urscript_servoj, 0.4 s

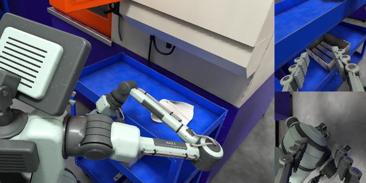R joints 13 72 -13 138 103 -77 27, 336 -158 733, -4 58 -81, 40 -73 -55, 54. L joints 44 40 -52 113 91 -48 -34, 500 -63 746, 11 -90 -43, -99 -13 0, 50. Torso joints 203. Camera -370 -254 1450, 80 -9 -60, -4 -99 10
servoj([0.2268, 1.2528, -0.2228, 2.4171, 1.7904, -1.3458, 0.4698]) # right
rq_move(137) # right
servoj([0.7623, 0.6895, -0.9096, 1.9737, 1.5877, -0.8397, -0.5871]) # left
rq_move(145) # left
set_torso([0.203])

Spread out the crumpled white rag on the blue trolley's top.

servoj([0.6643, 1.2554, -0.2835, 2.3210, 1.9499, -1.7689, 0.3090]) # right
servoj([0.9615, 0.6321, -0.8511, 1.9584, 1.6352, -0.9681, -0.4198]) # left
